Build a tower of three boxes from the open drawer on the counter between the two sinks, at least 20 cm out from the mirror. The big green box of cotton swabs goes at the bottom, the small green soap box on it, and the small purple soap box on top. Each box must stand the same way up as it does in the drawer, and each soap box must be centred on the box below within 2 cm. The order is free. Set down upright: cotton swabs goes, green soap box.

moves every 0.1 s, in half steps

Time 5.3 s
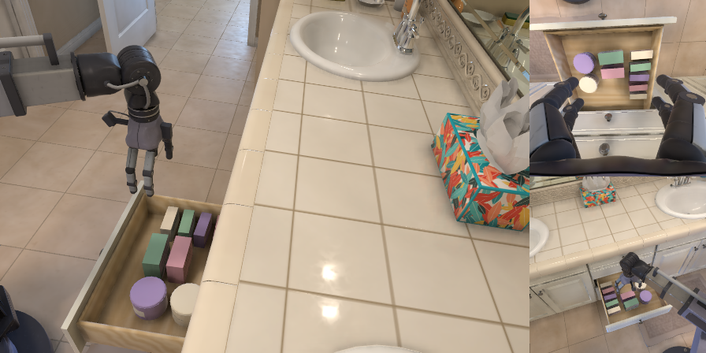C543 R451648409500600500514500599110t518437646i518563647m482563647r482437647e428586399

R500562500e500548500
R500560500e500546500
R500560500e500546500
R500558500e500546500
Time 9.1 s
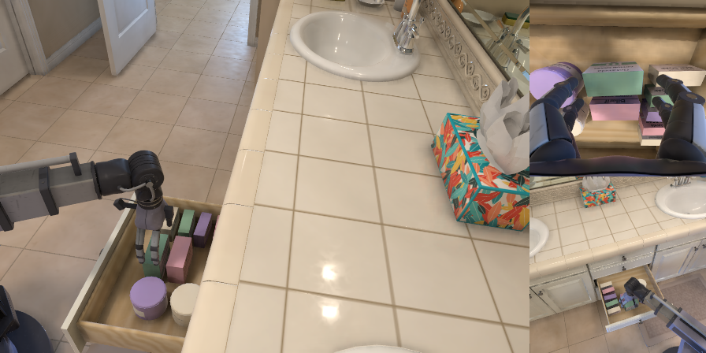C543 R448706404500600500507500600110t518437646i518563647m482563647r482437647e426645394

R494500487
hold
hold
R500502500
R500510500e500510500
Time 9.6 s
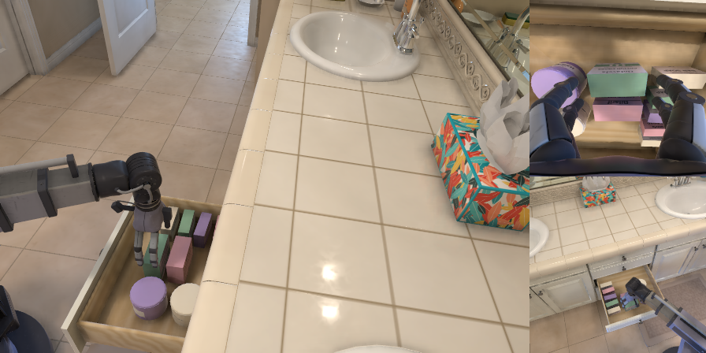C543 R448706402500600500506500600110t518437646i518563647m482563647r482437647e425645393

R500528500e500528500
R500544500e500540500
R500554500e500548500
R500552500e500548500
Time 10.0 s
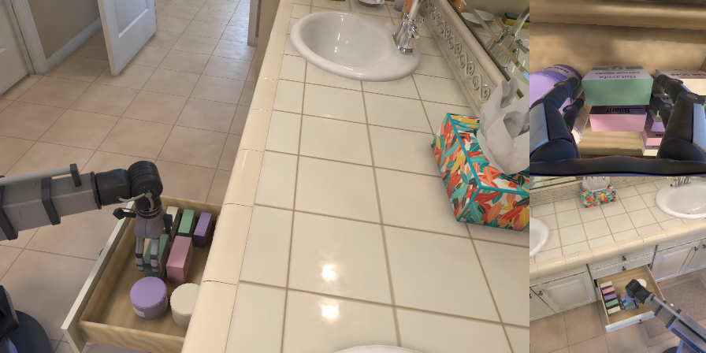C543 R448714402500600500506500600110t518437646i518563647m482563647r482437647e425652393

R500544500e500544500
R500528500e500528500
hold
R500500500
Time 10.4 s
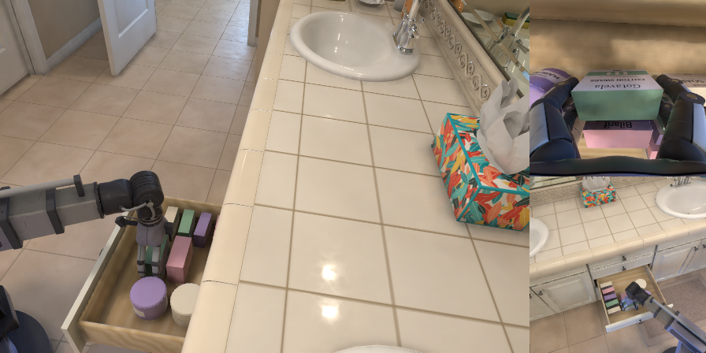C543 R448720402500600500506500600110t518437646i518563647m482563647r482437647e425658393

hold
hold
Rt500503500i500498500m500498500r500502500
Rt500509500i500493500m500492500r500507500
Rt500511500i500489500m500489500r500511500
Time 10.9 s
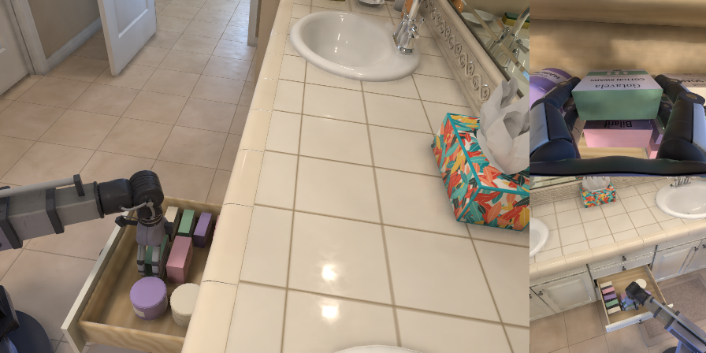C543 R448720402500600500506500600100t518443646i518559647m482558647r482441647e425658393

Rt500500501i500498500m500498500r500502500
Rt500502501i500495501m500495501r500505501
Rt500507502i500490502m500489502r500510502
Rt500508501i500488502m500488502r500512502
Ri500489501
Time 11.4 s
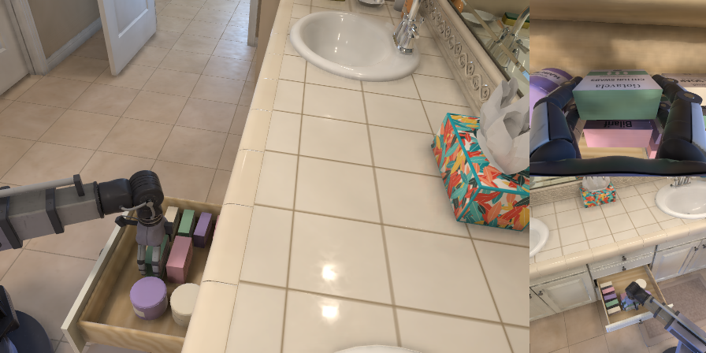C543 R448720402500600500506500600095t518445648i518555648m482555648r482444648e425658393

Rm500489501r500511501
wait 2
R500498500
R500486500e500486500
R500470500e500470500
R500452500e500458500
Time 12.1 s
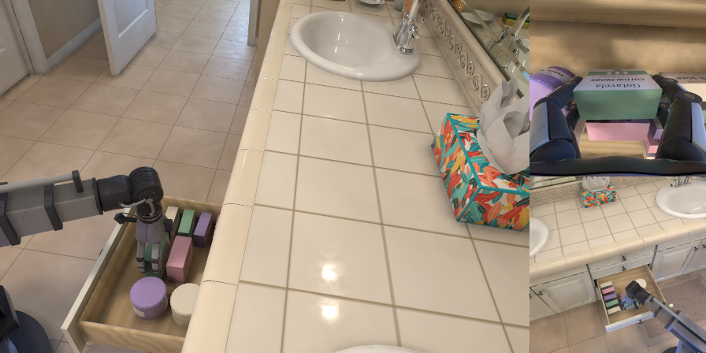C543 R448716402500600500506500600095t518445648i518555648m482555648r482444648e425655393

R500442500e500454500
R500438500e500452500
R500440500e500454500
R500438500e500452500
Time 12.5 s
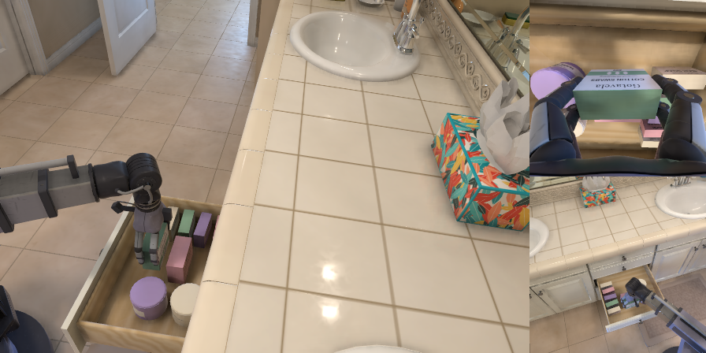C543 R448707402500600500506500600095t518445648i518555648m482555648r482444648e425645393

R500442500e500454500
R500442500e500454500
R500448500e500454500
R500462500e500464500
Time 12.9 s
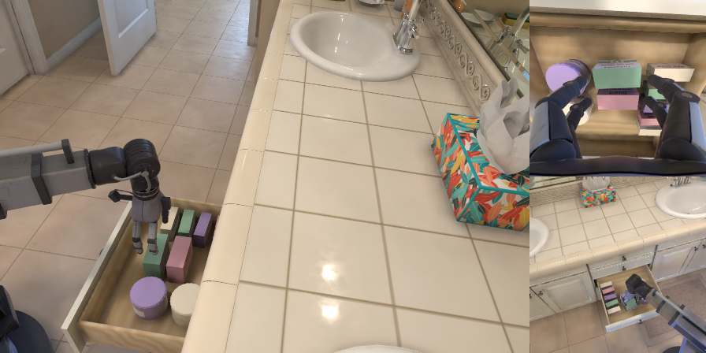C543 R448697402500600500506500600087t518448648i518551648m482550648r482449648e425635393

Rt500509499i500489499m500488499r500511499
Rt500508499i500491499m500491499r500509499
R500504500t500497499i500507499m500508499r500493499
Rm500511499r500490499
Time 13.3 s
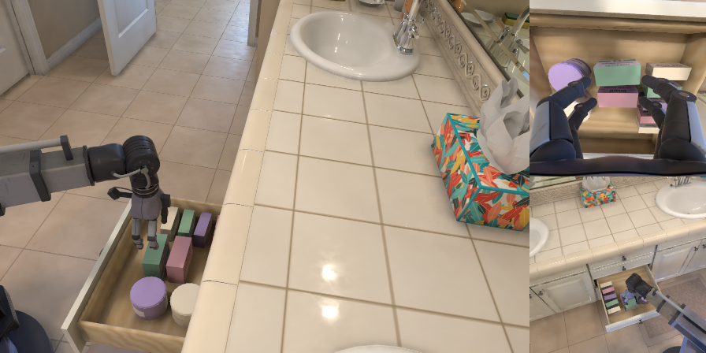C543 R448695402500600500506500600071t518455647i518542647m482541648r482458648e425633393

hold
hold
R500500500500498500500t500497500i500504500m500504500r500496500
R498500499500496500500t500491500i500508500m500509500r500491500
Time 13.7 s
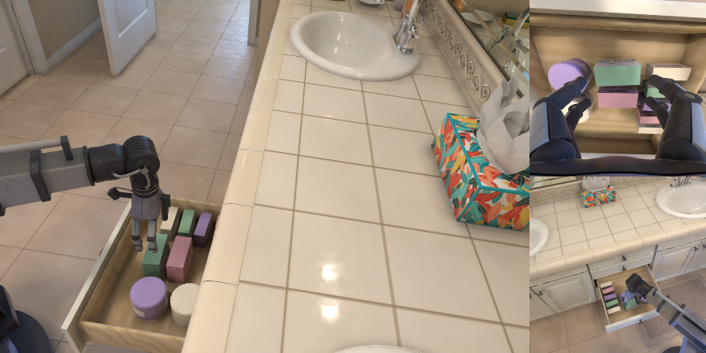C543 R448695402500600500505500600089t518448647i518553647m482552647r482448647e425633393

R498500499500496500500t500488500i500512500m500512500r500488500
hold
Ri500505499
hold
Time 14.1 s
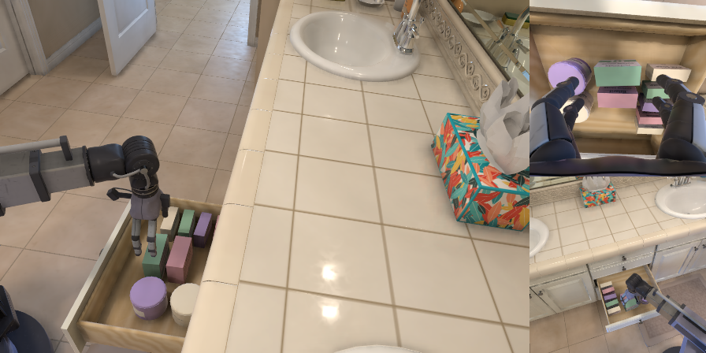C543 R447695402500600500504500600110t518437647i518563647m482563647r482437647e424633393

hold
hold
R500510500e500510500
R500526500e500526500
R500544500e500540500
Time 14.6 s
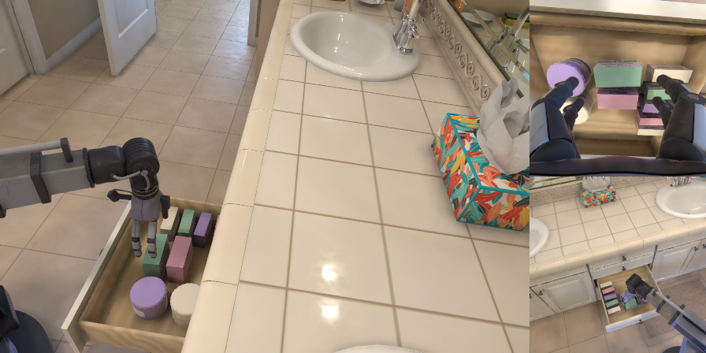C543 R447697402500600500504500600111t518437647i518563646m482563647r482437647e424636393

R500550500e500546500
R500546500e500546500
R500532500e500532500
hold
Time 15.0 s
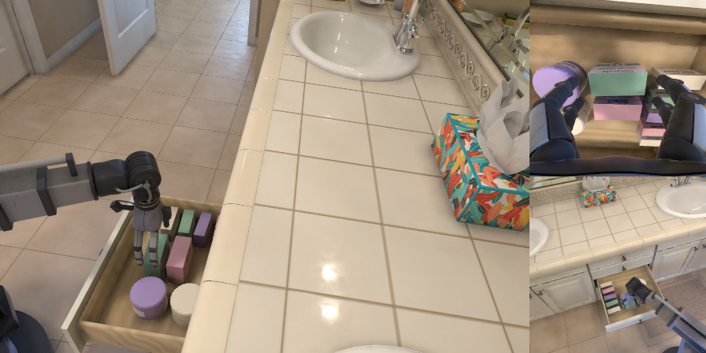C543 R447706402500600500504500600111t518437647i518563646m482563647r482437647e424644393

hold
hold
hold
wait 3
R500506500
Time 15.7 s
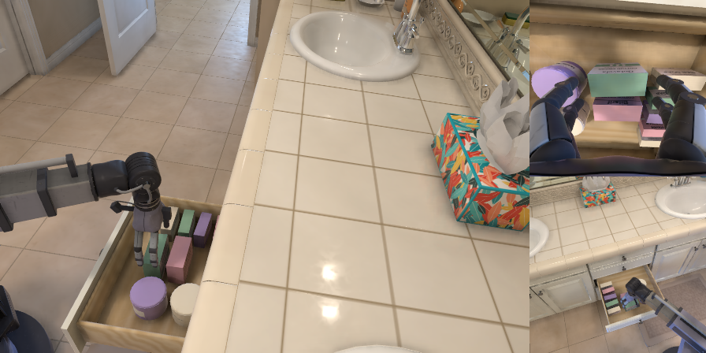C543 R447706402500600500504500600111t518437647i518563646m482563647r482437647e424644393

R500518500e500518500
R500536500e500534500
R500550500e500544500
R500554500e500548500
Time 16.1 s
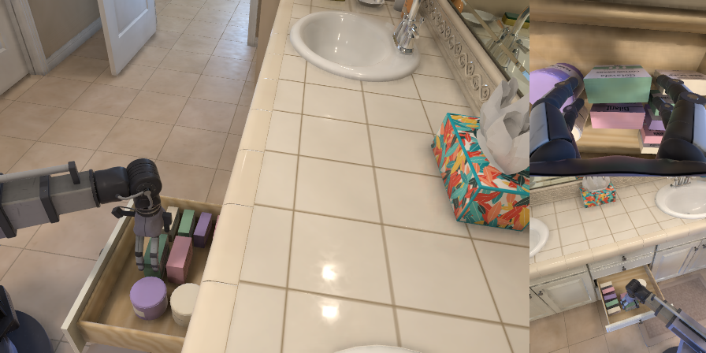C543 R447711402500600500504500600111t518437647i518563646m482563647r482437647e424650393

R500550500e500546500
R500540500e500540500
R500522500e500522500
hold
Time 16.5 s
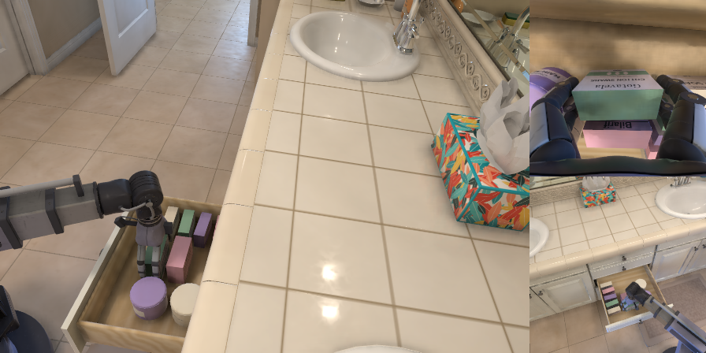C543 R447720402500600500504500600111t518437647i518563646m482563647r482437647e424658393

hold
Rt500503500i500497500m500498500r500501500
Rt500509500i500492500m500493500r500507500
Rt500511500i500489500m500489500r500511500
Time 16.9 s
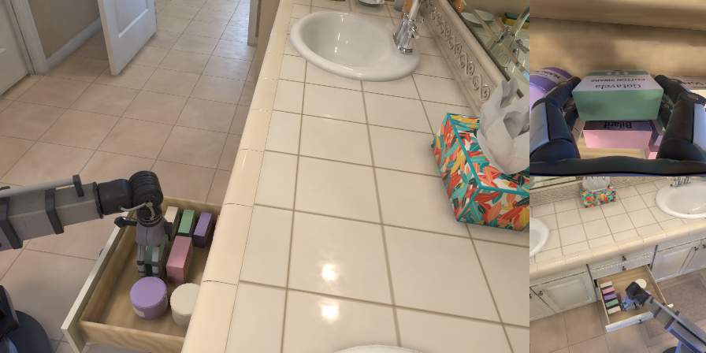C543 R447720402500600500504500600103t518441647i518560646m482560647r482439647e424658393

Rt500501500i500497501m500498500r500502500
Rt500504501i500490502m500492502r500508502
Rt500512501i500480501m500482501r500518501
Rt500517500i500475500m500476500r500524500
Rm500477500r500523500
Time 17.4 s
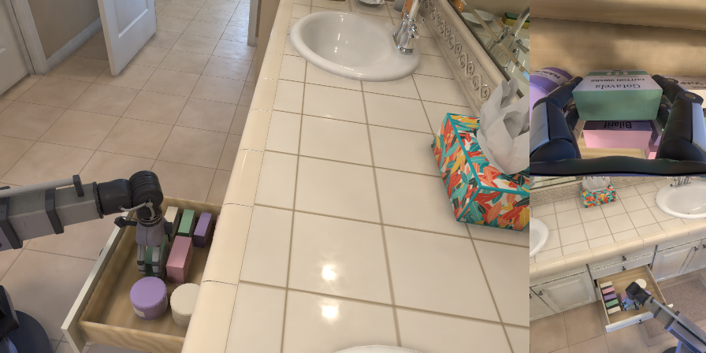C543 R447720402500600500504500600094t518445647i518555647m482555647r482445647e424658393

hold
Ri500476500
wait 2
R500492500e500492500
R500478500e499478502
R500462500e499464502
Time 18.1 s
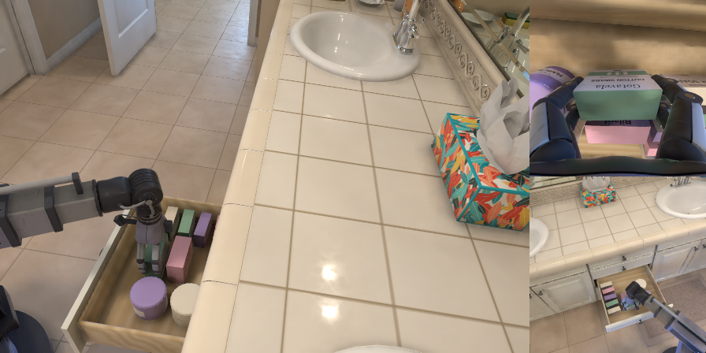C543 R447717402500600500504500600092t518446647i518554647m482554647r482446647e424656393

R500448500e500456500
R500438500e500452500
R500438500e500452500
R500440500e500454500
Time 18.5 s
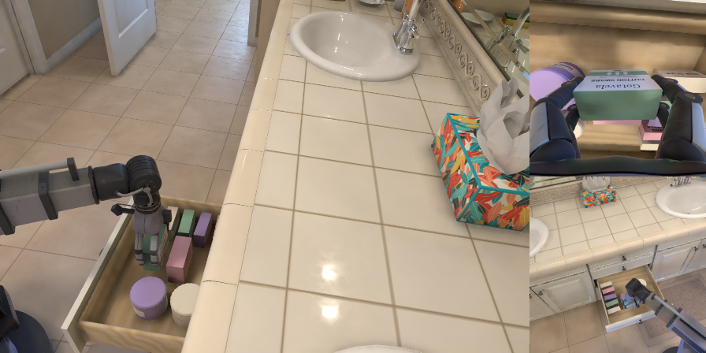C543 R447707402500600500504500600092t518446647i518554647m482554647r482446647e424647393

R500440500e500454500
R500440500e500454500
R500444500e500454500
R500454500e500454500
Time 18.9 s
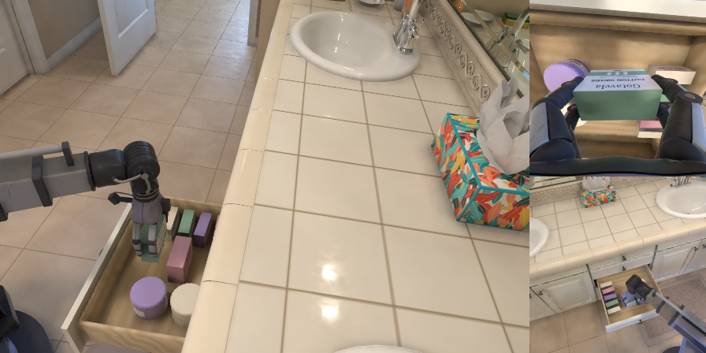C543 R447697402500600500504500600092t518446647i518554647m482554647r482446647e424637393

R500472500e500472500
hold
hold
hold
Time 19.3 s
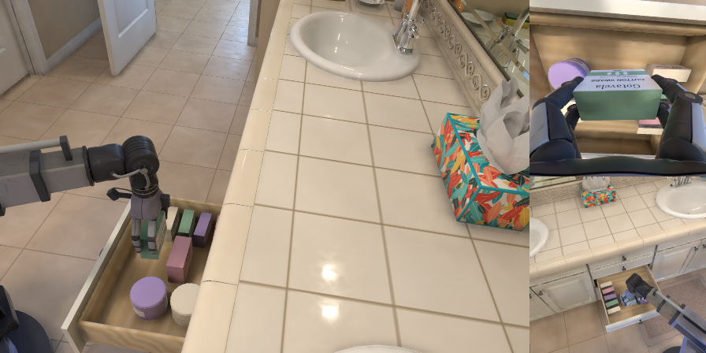C543 R447695402500600500504500600092t518446647i518554647m482554647r482446647e424633393

hold
R500498500
R500494500
R500488500e500488500
R500482500e500482500
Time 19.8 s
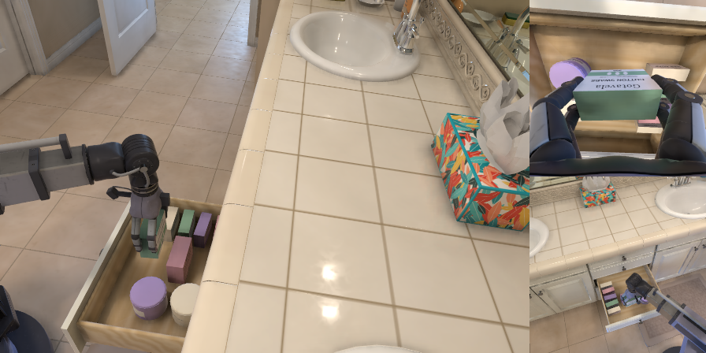C543 R447693402500600500504500600092t518446647i518554647m482554647r482446647e424632393

R500474500e500474500
R500466500e500466500
R500458500e500458500
R500452500e500456500
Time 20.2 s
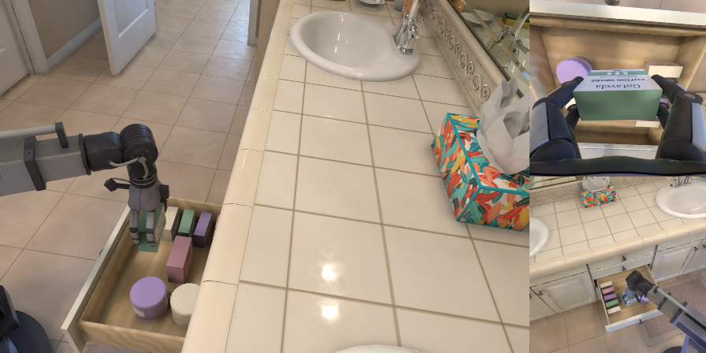C543 R447687402500600500504500600092t518446647i518554647m482554647r482446647e424626393

R500446500e500454500
R500440500e500452500
R500440500e500454500
R500440500e500454500
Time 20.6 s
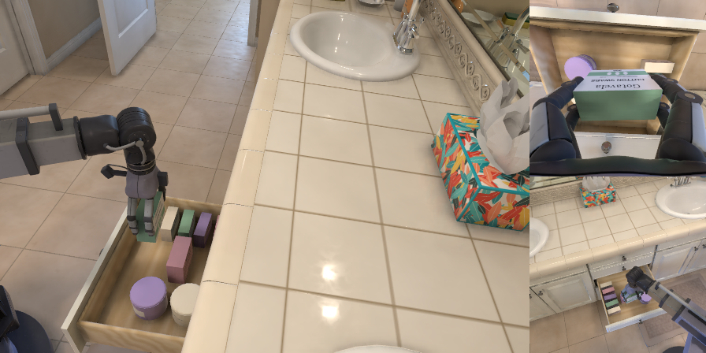C543 R447676402500600500504500600092t518446647i518554647m482554647r482446647e424616393

R500440500e500454500
R500438500e500454500
R500440500e500454500
R500440500e500454500
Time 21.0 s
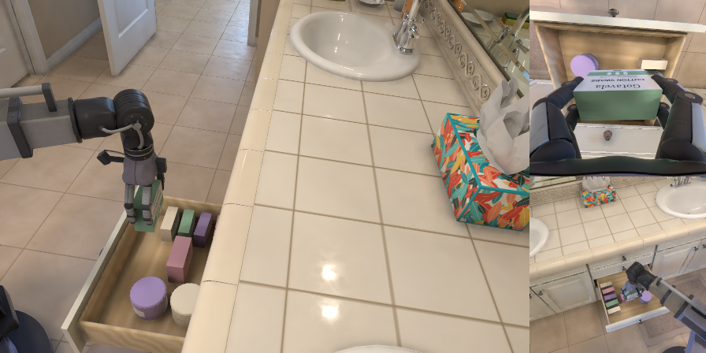C543 R447666402500600500504500600092t518446647i518554647m482554647r482446647e424606393

R500440500e500454500
R500438500e500452500
R500440500e500454500
R500440500e500454500
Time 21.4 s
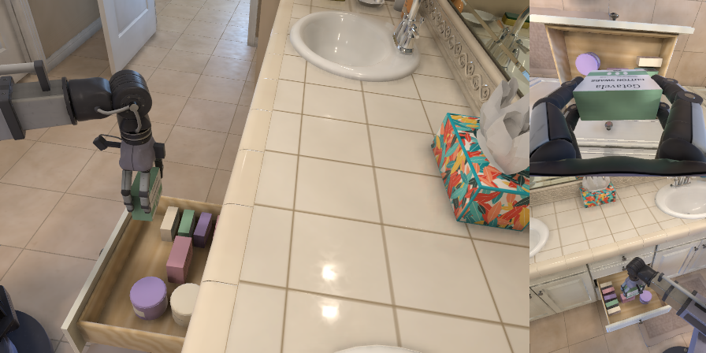C543 R447657402500600500504500600092t518446647i518554647m482554647r482446647e424596393

R500438500e500454500
R500440500e500454500
R500440500e500454500
R500440500e500454500
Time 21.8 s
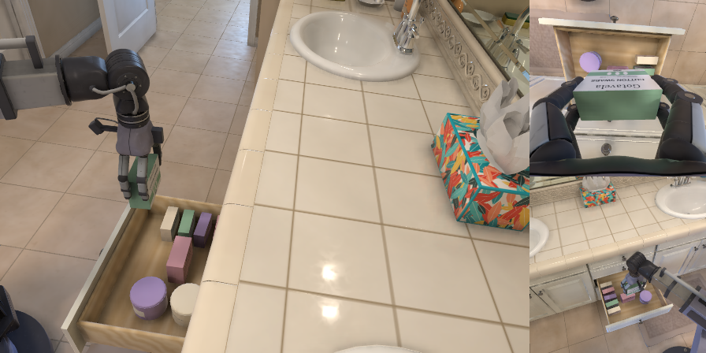C543 R447646402500600500504500600092t518446647i518554647m482554647r482446647e424586393

R500440500e500454500
R500440500e500454500
R500440500e500454500
R500438500e500452500
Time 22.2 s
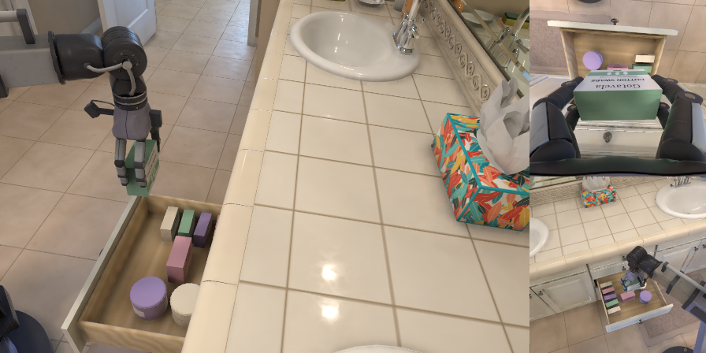C543 R447636402500600500504500600092t518446647i518554647m482554647r482446647e424576393

R500440500e500454500
R500438500e500452500
R500440500e500454500
R500440500e500454500
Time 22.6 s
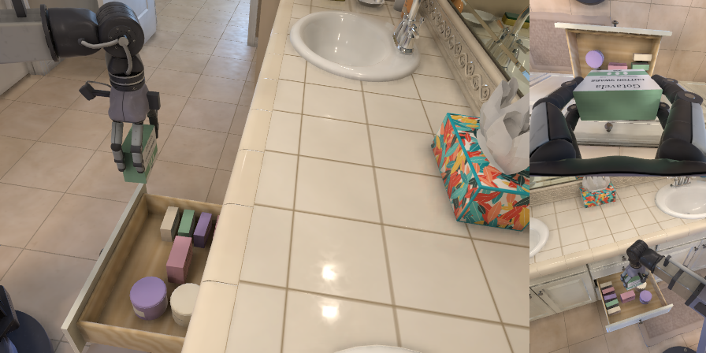C543 R447626402500600500504500600092t518446647i518554647m482554647r482446647e424566393

R500440500e500454500
R500440500e500454500
R500440500e500454500
R500440500e500454500
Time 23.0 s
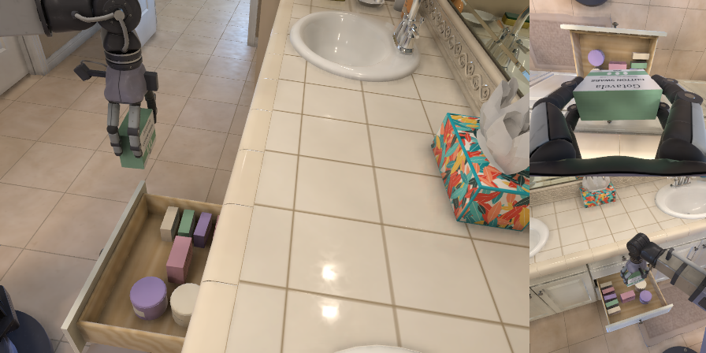C543 R447617402500600500504500600092t518446647i518554647m482554647r482446647e424556393

R500440500e500452500
R500442500e500454500
R500448500e500454500
R500456500e500456500
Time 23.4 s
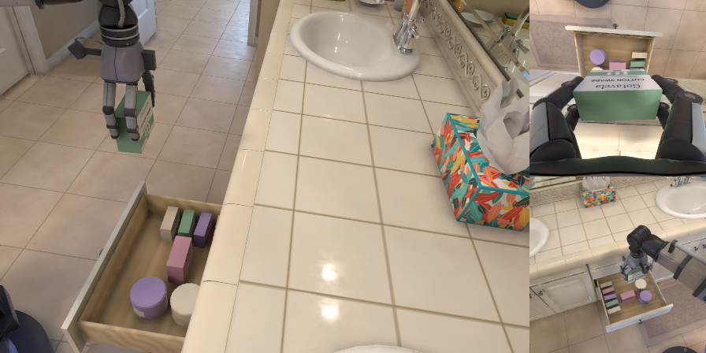C543 R447606402500600500504500600092t518446647i518554647m482554647r482446647e424546393

R500466500e500468500
R500478500e500480500
R500490500i500477499e500490500
hold
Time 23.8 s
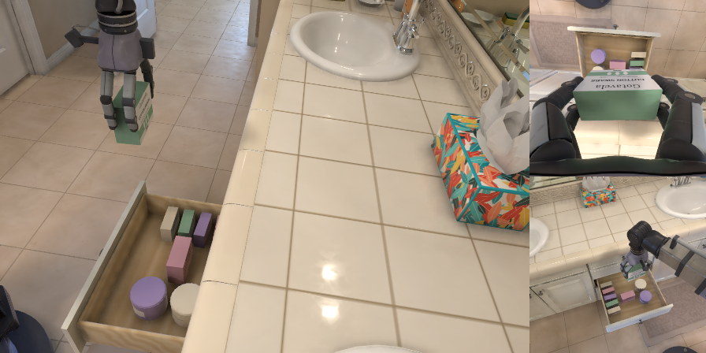C543 R447602402500600500504500600092t518446647i518554647m482554647r482446647e424540393

hold
R521500501
R542500500
R568500499500502500500
R582500500500504500500
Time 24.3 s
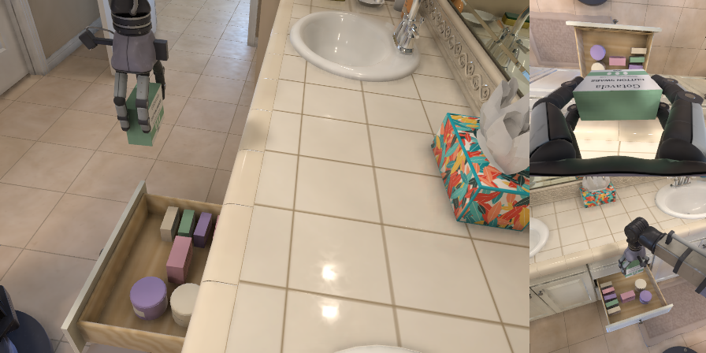C543 R455602402500600500504500600092t518446647i518554647m482554647r482446647e432541393

R595500501500504500500
R600500500500504500500
R606500499500504500500
R603500499501504498500
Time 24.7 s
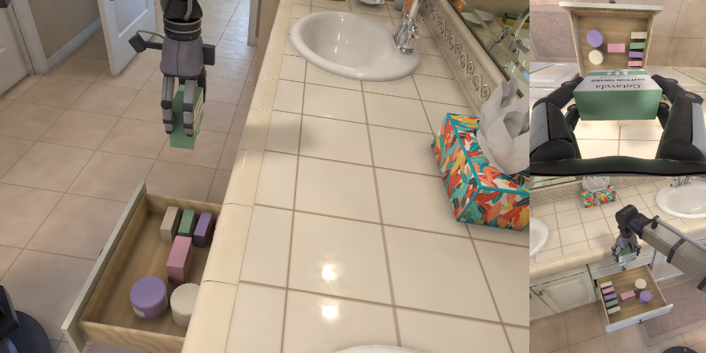C543 R476602402499600500507500600092t518446647i518554647m482554647r482446647e452541394

R602500501499504497500
R603500499498504499500
R603500499500504500500
R603500499500504500500
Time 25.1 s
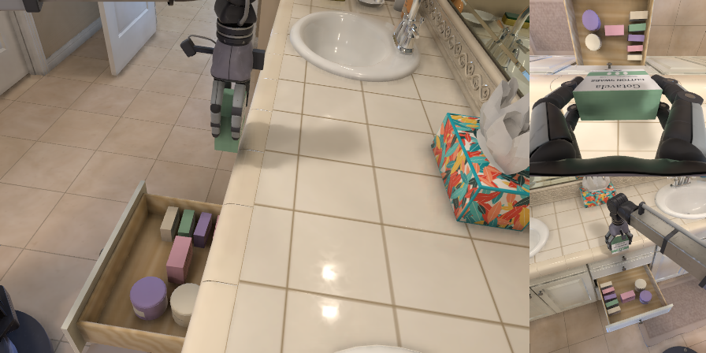C543 R497602402500600500510500599092t518446647i518554647m482554647r482446647e473541395

R603500499501504498500
R600500500501504498500
R587500499500504500500
R568500499
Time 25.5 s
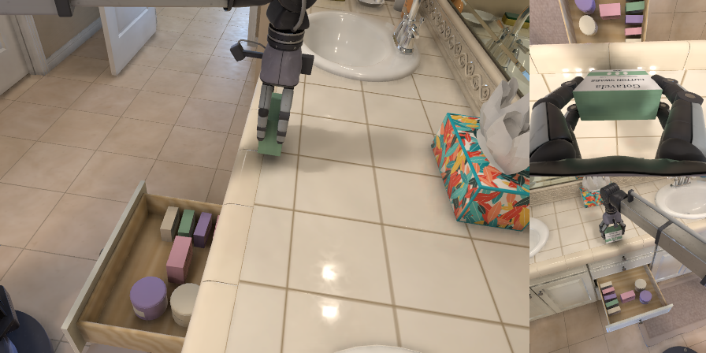C543 R517602402500600500513500599092t518446647i518554647m482554647r482446647e493541395

R549498499498502499500
R533500499
R514500499
R504500500
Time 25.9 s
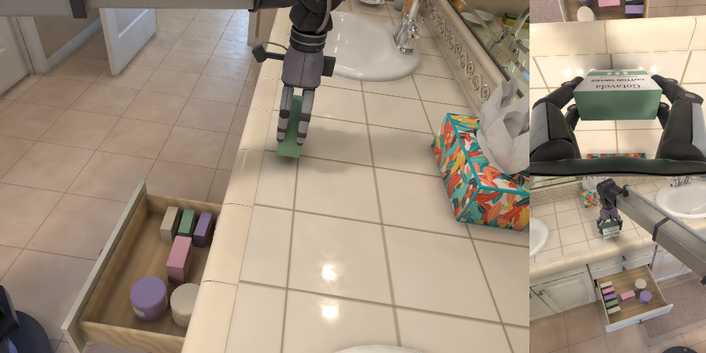C543 R525602402500600500514500599092t518446647i518554647m482554647r482446647e500541396

hold
hold
R500500500
R500508500e501510498
R500522500e501522498
